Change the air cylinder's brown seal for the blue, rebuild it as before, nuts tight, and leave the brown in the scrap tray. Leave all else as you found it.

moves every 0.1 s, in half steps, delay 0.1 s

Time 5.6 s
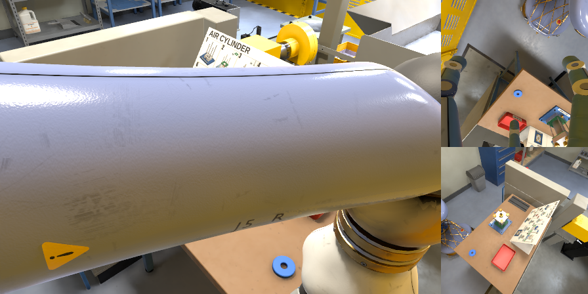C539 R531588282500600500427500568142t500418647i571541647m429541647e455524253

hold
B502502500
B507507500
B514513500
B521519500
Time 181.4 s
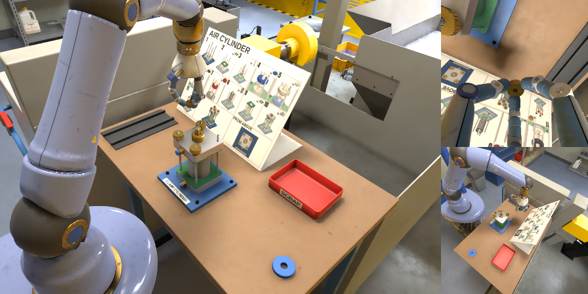C539 R483626444500600500443500582020t500484645i516510645m484509645e460538371

R500544498500530500500
R498540496500518500500
R500538496
R500540500
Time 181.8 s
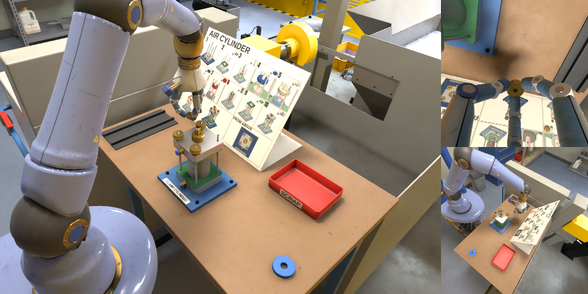C539 R483635444500600500456500590020t500484645i516510645m484509645e461540373

R502540502
R502536502
R500534502
R498532500
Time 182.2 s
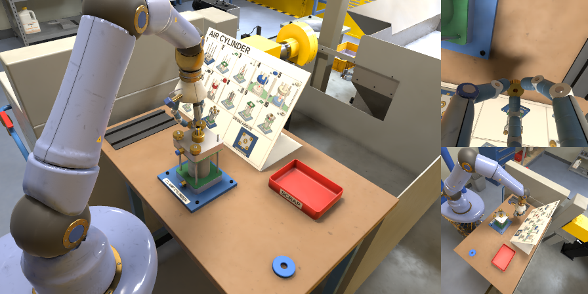C539 R483644444499600500456500590020t500484645i517509645m484509645e462542376

R498528500
R498526500
R500524498
R502524500
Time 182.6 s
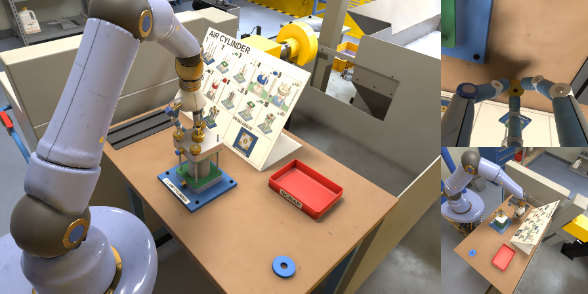C539 R483650444500600500456500590020t500484644i517509645m484509645e463544378

R502524500
R502522500
R502516500
R500508498i471486479m529487480
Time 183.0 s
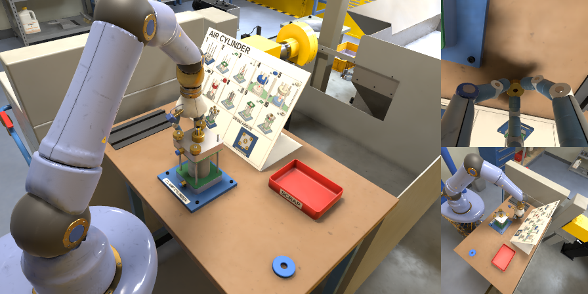C539 R483655445500600500456500590020t500484644i517509645m484509645e464546380

hold
hold
hold
R500500500t500520489i470486479m530486479
R500504500
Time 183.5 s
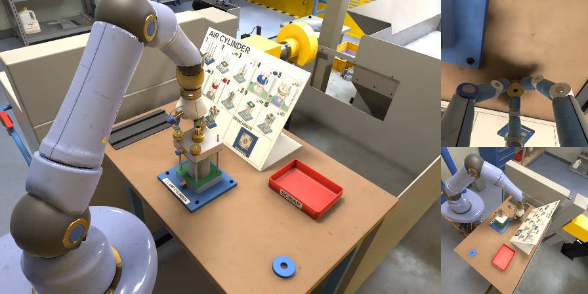C539 R483655444500600500456500590019t500484644i516509645m484509645e464546380

R500508500
R500508500
R500508500
R500508500t500519490i470486480m529487480
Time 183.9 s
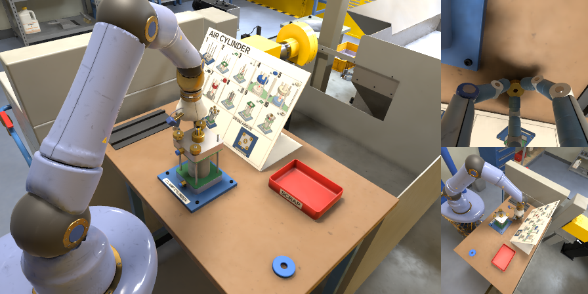C539 R483657444500600500456500590019t500484644i516509645m484509645e464547381

R500508500
R500506500
R500498500t500518490i472487481m528488481
hold
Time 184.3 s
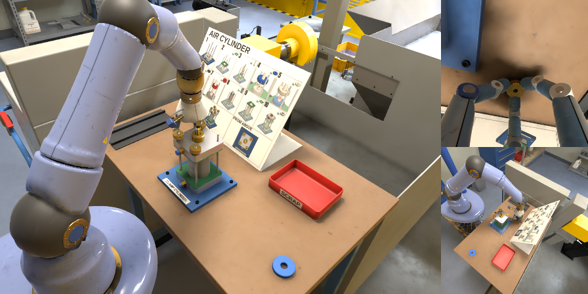C539 R483658444500600500456500590020t500484645i516510645m484509645e464548381

R500500500
hold
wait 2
Rt500516492i474488484m525488484
Rt500508497i488494494m513495494
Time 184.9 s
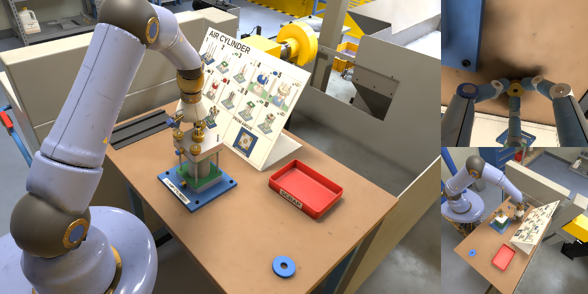C539 R483658444500600500456500590020t500484645i516510645m484509645e464548381

Rt500499500i500499500m501500500
Ri501500500m499501500
Rt500499500i501501500m499501500
Rt500499500i501501500m499501500
Rt500497500i502502500m497502500
Rt500491500i507504500m493504500
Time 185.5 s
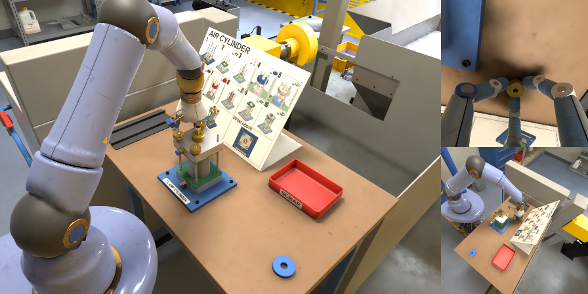C539 R483658444500600500456500590026t500481645i519511646m482511646e464548381

Rt500491501i506503501m494503501
Ri504502501
hold
hold
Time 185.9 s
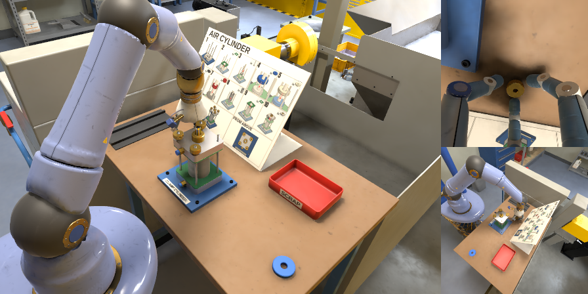C539 R483658444500600500456500590041t500472646i525515647m476514646e464548381

R500488500t500499500
R500478498
R498468498
R498464498
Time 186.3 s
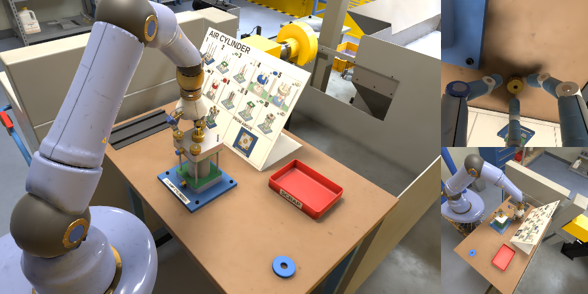C539 R483654444500600500456500590041t500471646i525515647m476514647e464546380

R500458500
R502454500
R502450500
R500444502
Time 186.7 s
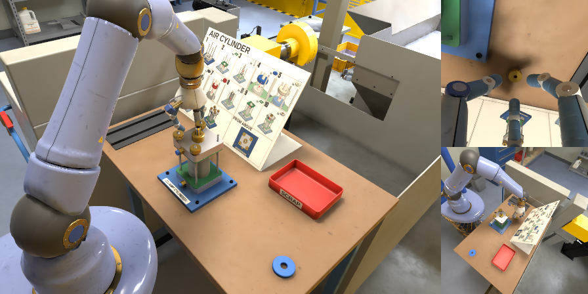C539 R483644444500600500456500590041t500471646i525515647m476514647e462542376

R500442502
R502442500
R502438498
R500436496
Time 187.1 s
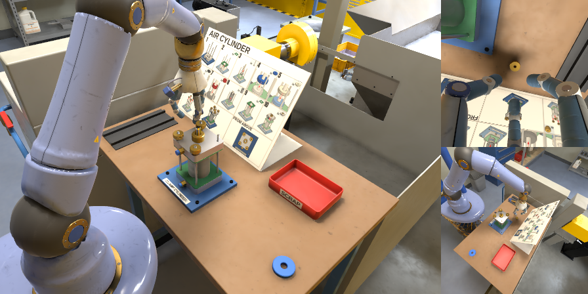C539 R483630444500600500456500590041t500471646i525515647m476514647e460539372

R500434496500502500500
R501436492
R506440483
R511450471
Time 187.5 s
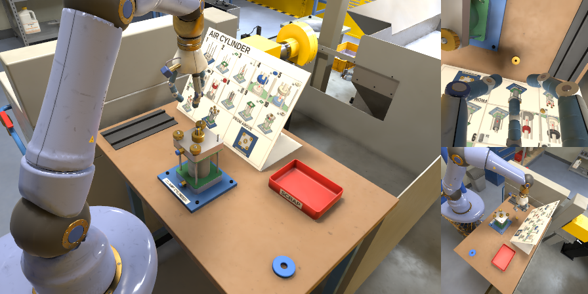C539 R484616442500600500457500590041t500471646i525515647m476514647e458535367

R517466456
R520484442
R521494438
R520496442
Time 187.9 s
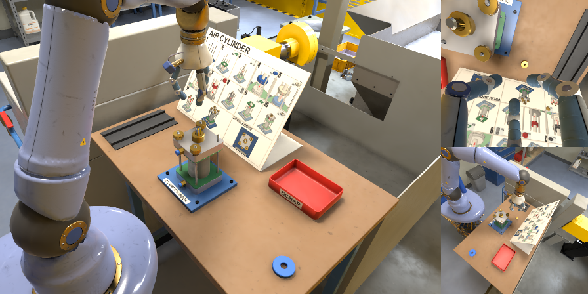C539 R488612431500600501457499590041t500471646i525515647m476514647e456530358

R520498446
R518502448
R515512457
R510524467
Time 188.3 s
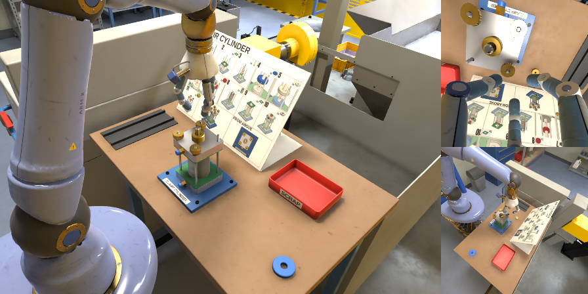C539 R491613419500600500457499590041t500471646i525515647m476514647e454527351

R504532482
R501534494
R500530500
R498524500
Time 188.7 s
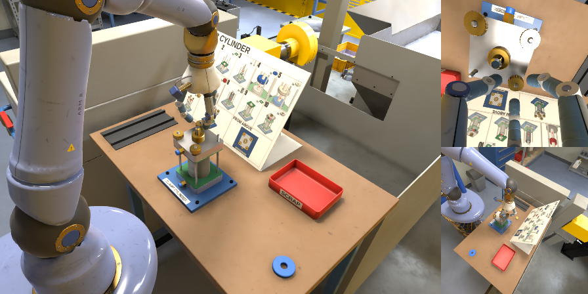C539 R492620417500600500457500590041t500471646i525515647m476514647e455527351

R498514498
R500504500
hold
hold
Rt500502500i498498500m502499500
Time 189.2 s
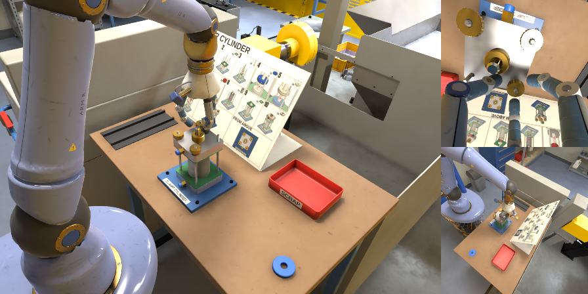C539 R492622417500600500457500590041t500471646i525515647m476514647e455528351

Rt500508500i493496500m504498500
Rt500510500i496497500
Rt500504500i495497500m504498500
Rt500504500i496497500m504498500
Ri496498500m504497500
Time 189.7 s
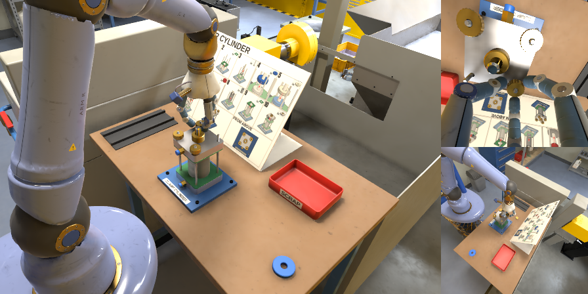C539 R492622417500600500457500590028t500479646i519511647m480512647e455528351

Rt500503499i495497498m505497498
Rt500512494i483491490m515491491
Rt500509495i486492492m512493493
Rt500509495i485492492m513493493
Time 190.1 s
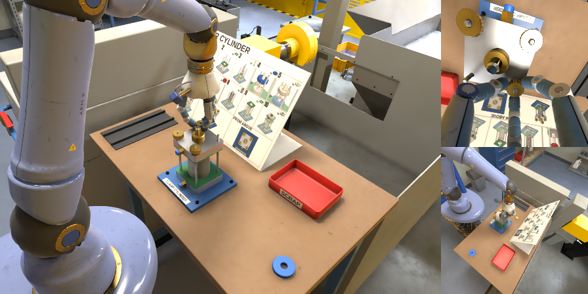C539 R491622417500600500457500590021t500483645i517509646m483509645e455528352

Rt500513494i481490489m517491490
Rt500515493i478488487m520489488
Rt500516492i477487485m522489487
Rm521489487
Rt500514492i478488486m520490488
R502496500t500514493i478488487
hold
Rt500515492i477488485m521489487
Rt500517490i474486483m523488485
Rt500519489i472485481m526487483
Rt500520488i471484479m527486481
R502496500500496500500t500520488i470484478m528486481
R502496500500490500500
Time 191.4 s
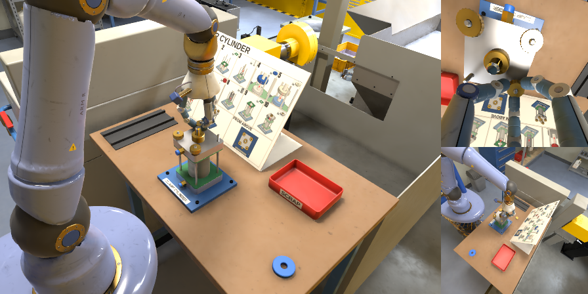C539 R492622417499600500456500590019t500484645i517509646m484509645e456528352

R502496500500488498500
Rt500521488m528486480
Ri469483477
hold
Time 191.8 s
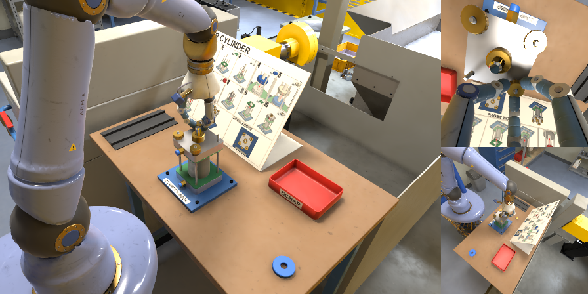C539 R492622417500600500451500587019t500484644i517509646m484509645e456528351

hold
R502496500500494500500
R500496500500488500500
R500496500500490500500t500520489i469484478m528486481
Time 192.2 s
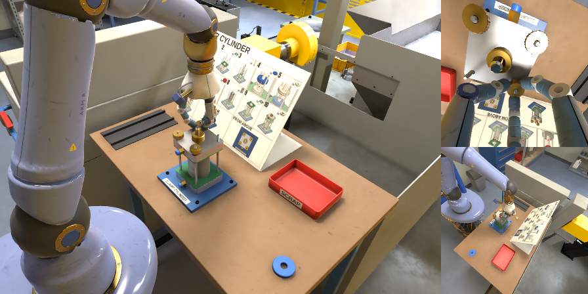C539 R492622417500600500448500585019t500484644i517509646m484509645e456528351

Rt500518490i472486480m525487483
Rt500513494i478489487m520491489
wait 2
Rt500513493m519491489
R502496500500496500500t500512494i479490488m518492490
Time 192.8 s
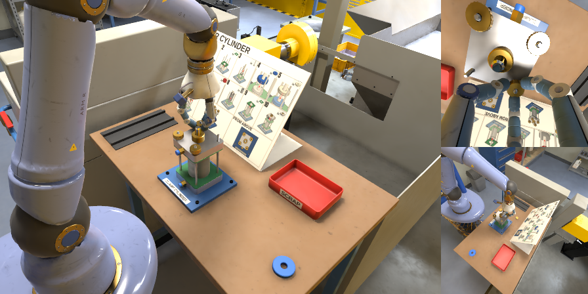C539 R492622417500600500446500584020t500484645i517509646m484509645e456528351

R502496500500490500500i480491488
R502496500500490500500i479490487m519492489
Rt500514492i477488485m521491487
Rt500516491i474487483m523489486
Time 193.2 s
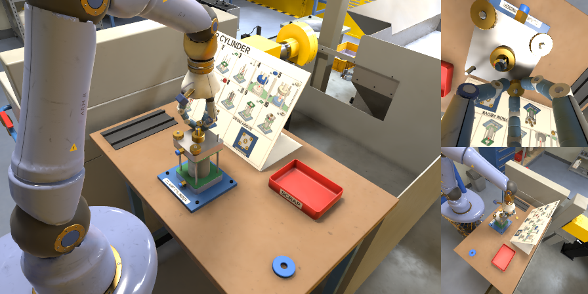C539 R492622417500600499441500581020t500484645i517509646m484509645e456528352

Rt500517490i473486482m524489484
Rm525489484
R500496500502482500500t500515492i475487484m523490486
R500496500502452500500i476488485m522490487
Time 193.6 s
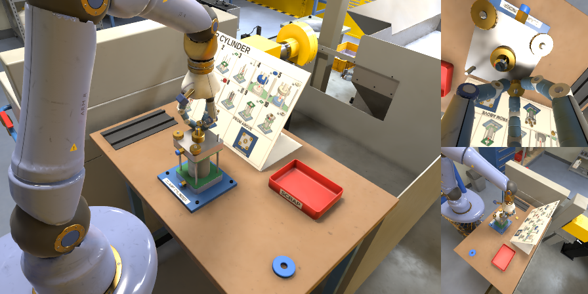C539 R492622417500600500437500578020t500484645i517509646m484509645e456528351

R500496500500430500500t500512494i479490487m519492489
R500496500500422500500t500509496i482492490m516494492
R500496500500422500500t500510495i480490489m518493491
R502496500500426500500t500512494i478489487m520492489
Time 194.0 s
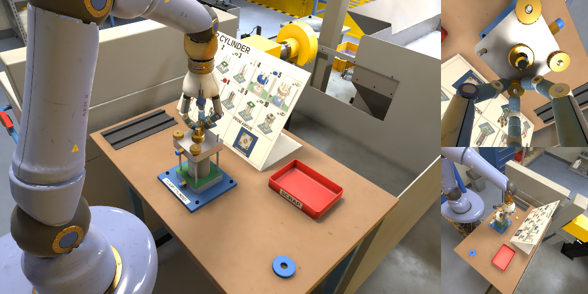C539 R492622417500600500405500532020t500484645i516510646m483510645e457528351

R502496500500444500500t500513493m521491488
R500496500500472498500t500512494m520492489
Rt500509495i482491489m517494491
Rt500506497i485493492m514496494
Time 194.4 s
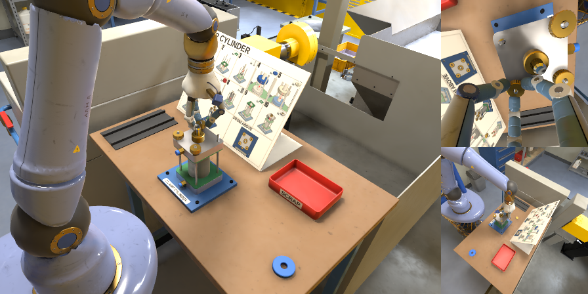C539 R492622417500600500400500506020t500484645i516510646m483510645e458528350

hold
hold
Rm514495493
R500496498
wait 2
Rt500503499i492496497m508498497
Rt500499500i500499500m501500500
Ri501500500m499500500
Rt500499500i501501500m499501500
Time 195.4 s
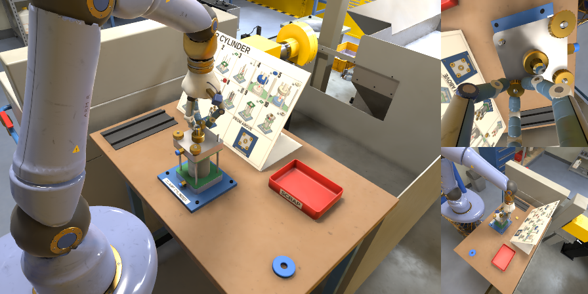C539 R492621417500600500400500507023t500482645i517510647m482510646e458528350

Rt500498499i501501499m499501499
Rt500497500i502502500m499501500
Rt500497500i503502499m498502499
Ri502501500
Rt500497501i502501500m499501500
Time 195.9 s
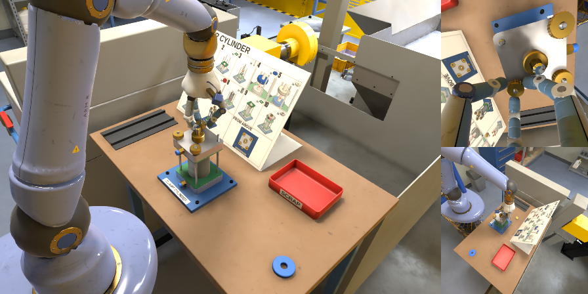C539 R492621417500600500400500507029t500479645i520512646m480512646e458528350

Rt500497501m499500501
R500500500500522500500t500496501i502500501m499500501
R500500500500558500500
R498500500500582500500
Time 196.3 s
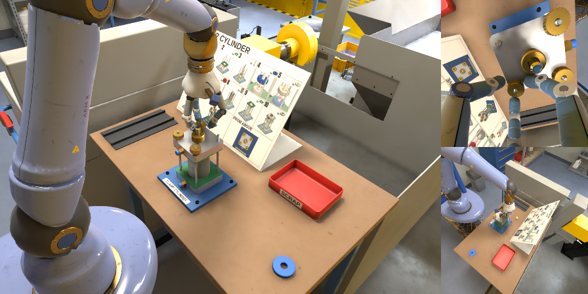C539 R492621417500600500404500527035t500475646i522513647m478513646e457528350

R498500500500594500500
R500498500500594500500
R500498500500590500500
R500500500500568500500
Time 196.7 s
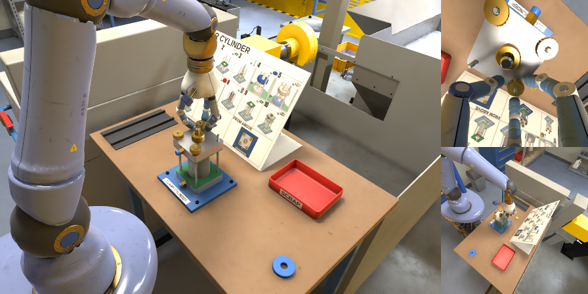C539 R492621417500600500444500583035t500475646i523513647m478513646e456528351

R500500500500532500500
hold
hold
hold
hold
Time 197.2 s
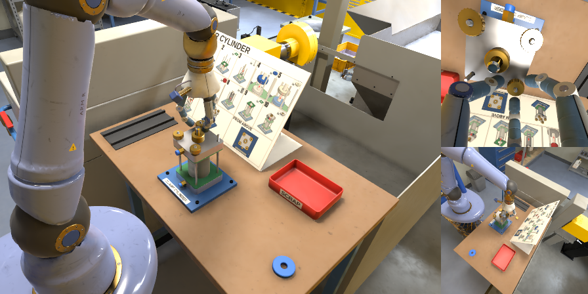C539 R492621417500600500456500590035t500475646i523513647m478513646e455528351

hold
R500502500
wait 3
Rt500504500i495498500m504498500
hold
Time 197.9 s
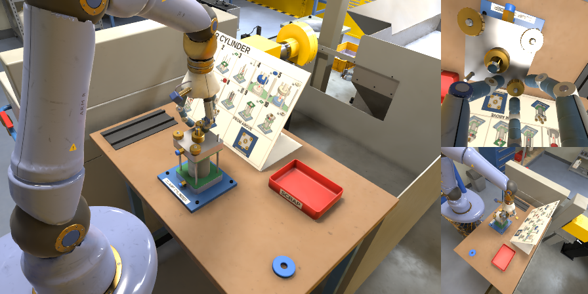C539 R492621417500600500456500590034t500475646i522512647m479512647e456528352

Rt500504500i495497500m504498500
Rt500501500i498499499m501499500
Rt500509496i487493493m512493494
Rt500519491i475486484m524486485
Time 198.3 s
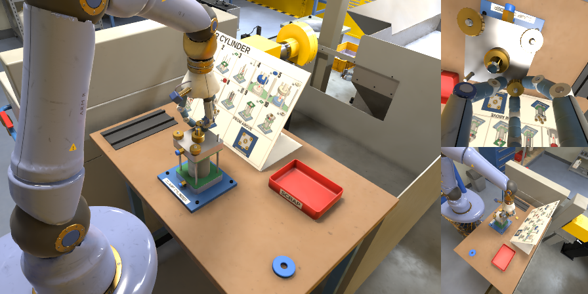C539 R491621417500600500456500590024t500480646i517510646m483510646e456528352

Rt500525485i467481474m532482475
Rt500518490i474485482m525486483
R500498498500480500500t500515492i477487485m521487486
R500498498500444500500
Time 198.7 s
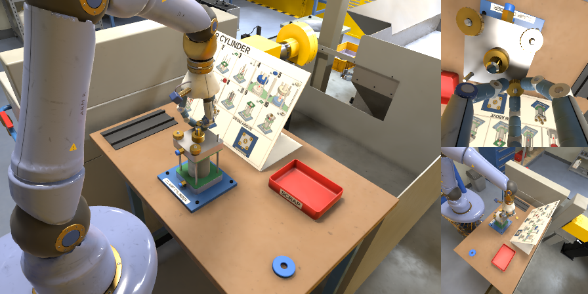C539 R491622417500600500451500587020t500482645i516510645m484509645e456528352

R500498498500418500500t500516492i477485485m522487486
R500498500500406500500t500518490i475481481m527488482
R500498498500404500500t500521488i473479478m530487479
R500498498500408500500t500522487i472478477m532487478
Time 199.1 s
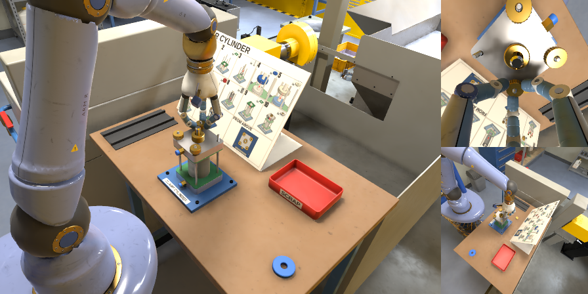C539 R492622417500600500407500537020t500483644i514511645m483507645e457528351

R500498498500432500500
R500498498500468500500m531488478
Ri473478478
hold
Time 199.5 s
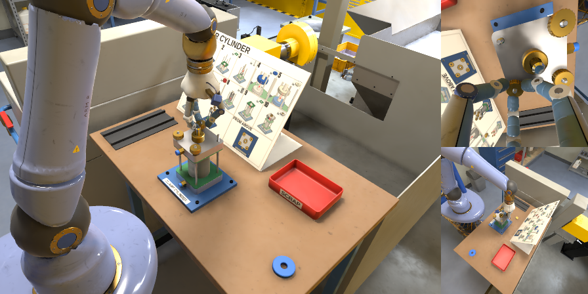C539 R492622417500600500400500506019t500483644i514511645m484507645e458528350

hold
Rt500511495i485488491m517494491
Rt500501500i499500500m500499500
Rt500499500i501500500m499500500
Rt500499500i501500500m499501500
Rt500498499i501500499m500501499
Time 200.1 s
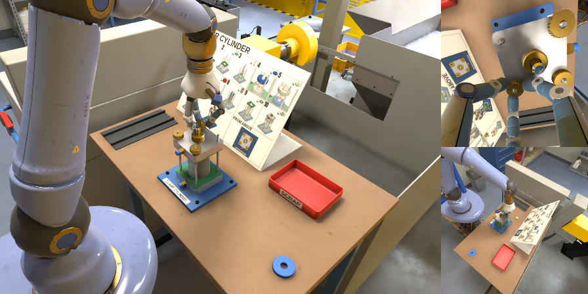C539 R492622417500600500400501507025t500480645i516513646m481508646e458528350

Rt500498499i502501499m499501499
Rt500498499
Rt500499500
R500498500500522500500
R500498500500558500500t500501500
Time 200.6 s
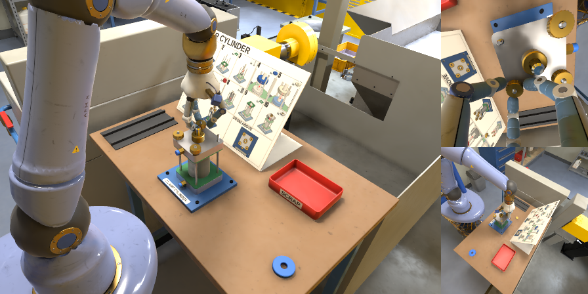C539 R492621417500600500401500513028t500478644i518514645m480509645e457528350

R500500500500584500500
R500500502500592500500
R500500502500592500500t500498501i502500501m499501501
R500500500500592500500t500497502i503500501m499502501
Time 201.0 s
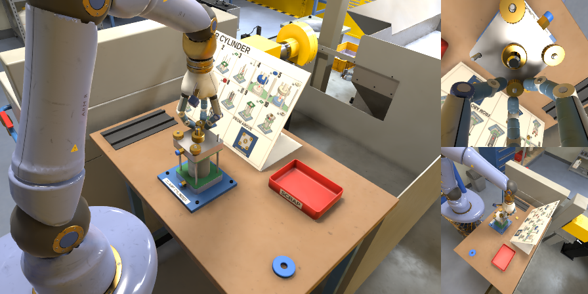C539 R491621417500600500430501572028t500479644i518514645m480509645e456528351

R500502498500570500500t500496502i504500501m498503501
R500500500500532500500
R500500500t500498501m499502501
hold
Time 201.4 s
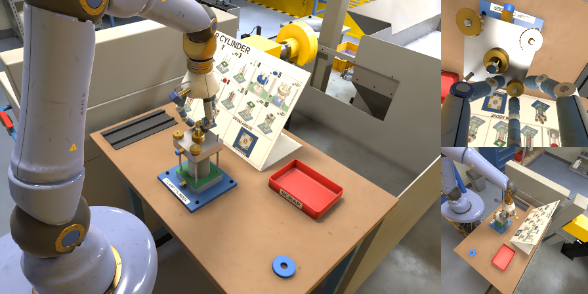C539 R491622417500600499457501590034t500475646i521513646m478512646e456528352

Rt500499500
Rt500505500i497497501m504498500
hold
Rt500505500i496497500m504498500
Rt500504499i495497498m505497498
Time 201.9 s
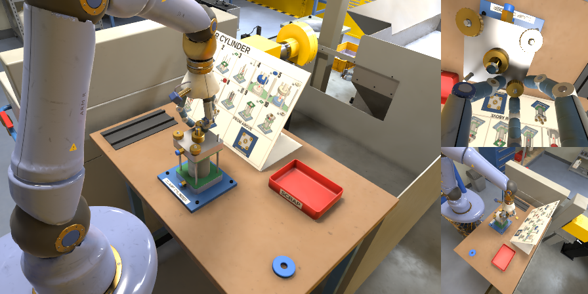C539 R491622417500600499456501590028t500479647i519511647m481511647e456528352

Rt500514494i482490491m518490491
Rt500503499i496498499m503498499
Rt500508497i489494495m511494495
Rt500514493i481489489m518490490
R500498500500480500500
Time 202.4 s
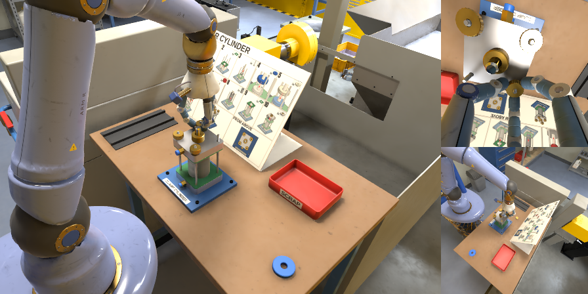C539 R491622417500600499456501590021t500482646i517509646m483509646e456528352

R500498500500444500500t500512494i484491491m516492491
R500498500500416500500t500510496i486493493m514493493
R500498500500406500500t500509496i487493493m513494493
R500498500500406500500t500509496i488493494m513495494
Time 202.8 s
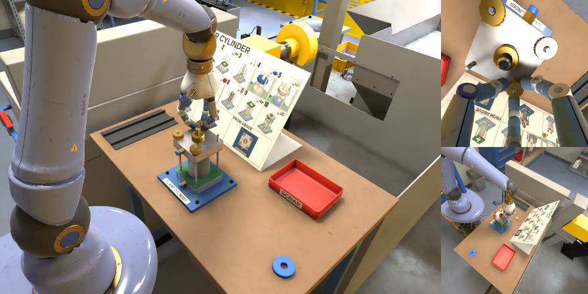C539 R491622417500600500421501561021t500482646i516509646m483509646e457528351

R500498498500410500500t500508496i489494494m512496494
R500498500500432500500i490494495m512496495
R500498500500468500500t500507497m511496495
Ri489493494m512495494
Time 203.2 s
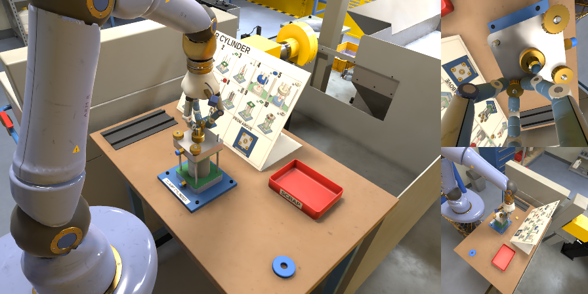C539 R492622417500600500400500508021t500482646i516509646m483509646e458528350

Rt500508496i488493494m513495494
hold
Rt500504498i494497497m507497497
Rt500500501i499500500m500499500
Rt500499500i501500500m499500500
Rt500499500i501501500m499501500
Rt500498499i502501499m499501499
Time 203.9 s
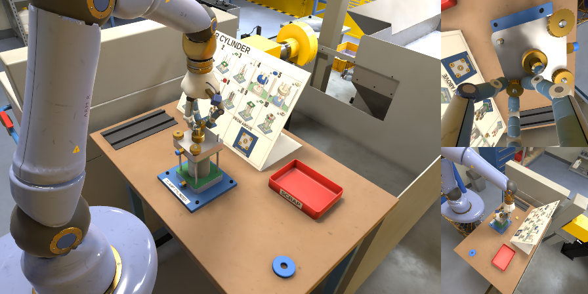C539 R492622417501600500400501507026t500480646i518511646m481510646e458528350

Rt500497500i502501500m498502500
Rt500495500i504502500m496503500
hold
Rt500497500
hold
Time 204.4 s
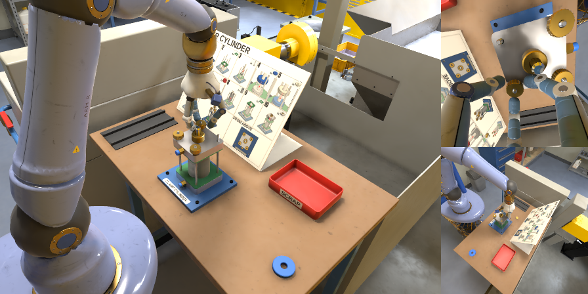C539 R492622417501600500400501507034t500475646i522512646m478513646e458528350

R500500498500520502500
R500500498500556502500
R500500500500584500500
R500498500500594498500
